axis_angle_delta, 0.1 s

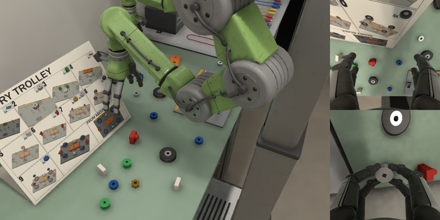R 608 -311 32, 0 0 -100, 13 99 0, 15, tips 20 -16 145, 18 15 145, -18 13 145, -18 -16 145. L 370 119 137, 0 0 -100, 0 -100 0, 126, tips 18 74 147, 18 -74 147, -18 -74 147, -18 74 147. Base. Camera -77 725 785, 32 -65 -69, -89 -45 0

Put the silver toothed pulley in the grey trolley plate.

right position: 0.0 0.0 3.4; rotation: 0.10 0.99 0.01 0.1; gripper: 0.0; thumb: -0.1 1.8 -0.8; index: 0.0 -3.0 -1.6; middle: 0.0 -2.8 -1.4; ring: 0.0 3.1 -1.7
left position: 0.0 0.0 0.0; rotation: -0.85 -0.52 0.00 0.1
base: 0.0 0.0 0.0
